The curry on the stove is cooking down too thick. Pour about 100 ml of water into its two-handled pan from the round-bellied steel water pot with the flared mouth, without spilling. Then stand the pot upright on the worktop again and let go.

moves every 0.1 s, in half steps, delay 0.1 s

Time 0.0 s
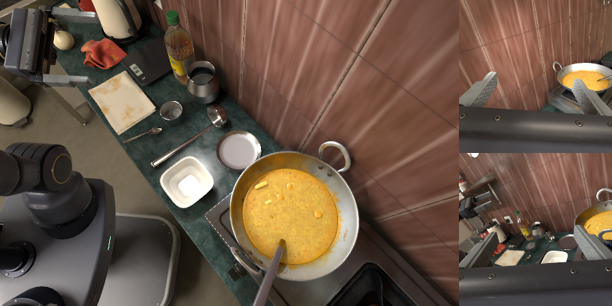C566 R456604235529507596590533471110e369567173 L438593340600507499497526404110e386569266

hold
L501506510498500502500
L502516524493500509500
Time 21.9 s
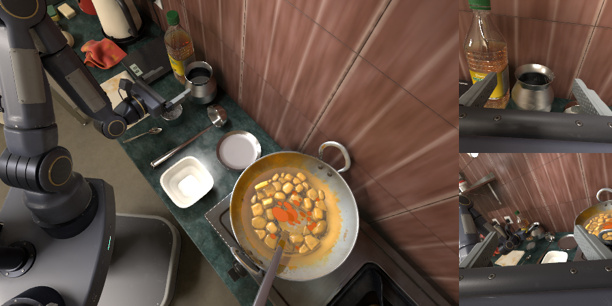C566 R456604235529507596590533471110e369567173 L458666381566515574574500433110e398586363

hold
hold
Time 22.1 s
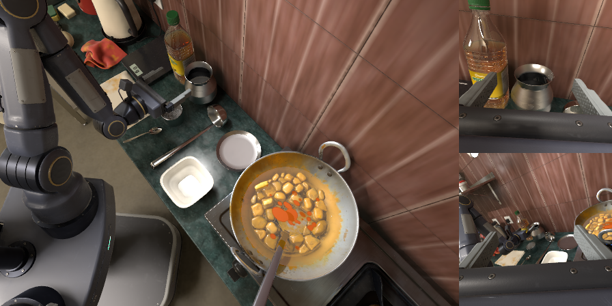C566 R456604235529507596590533471110e369567173 L458666381566515574574500433110e398586363

hold
hold
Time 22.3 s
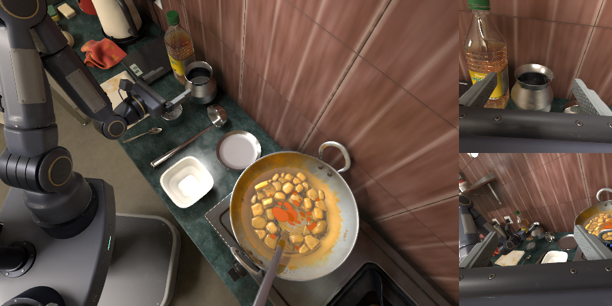C566 R456604235529507596590533471110e369567173 L458666381566515574574500433110e398586363

hold
hold
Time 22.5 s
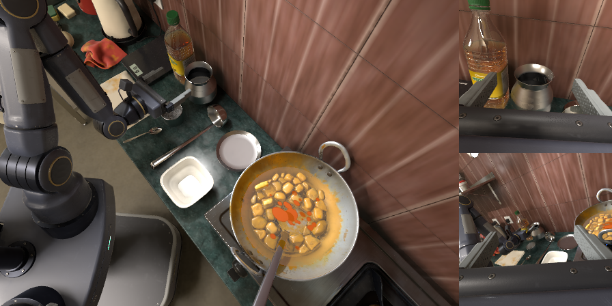C566 R456604235529507596590533471110e369567173 L458666381566515574574500433110e398586363

hold
hold
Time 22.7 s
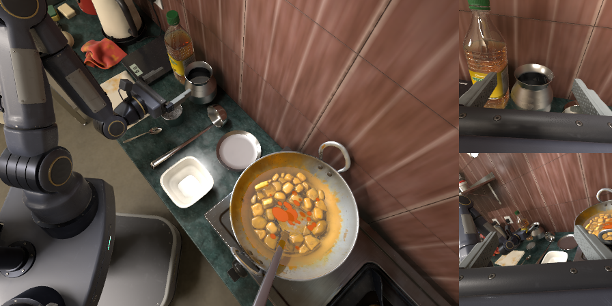C566 R456604235529507596590533471110e369567173 L458666381566515574574500433110e398586363

hold
hold
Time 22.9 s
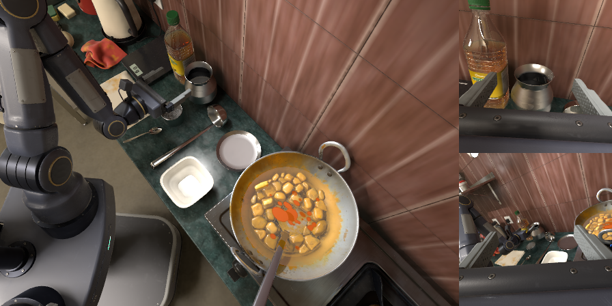C566 R456604235529507596590533471110e369567173 L458666381566515574574500433110e398586363

hold
hold
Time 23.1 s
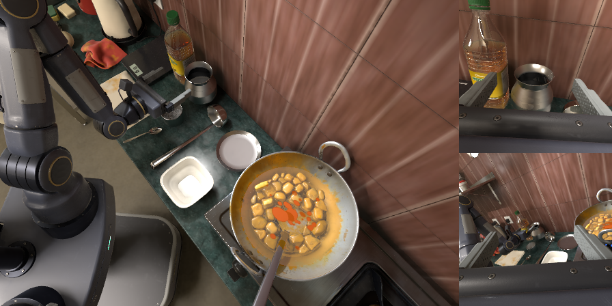C566 R456604235529507596590533471110e369567173 L458666381566515574574500433110e398586363

hold
hold
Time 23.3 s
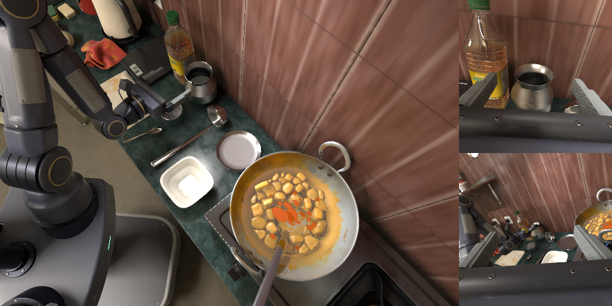C566 R456604235529507596590533471110e369567173 L458666381566515574574500433110e398586363

done
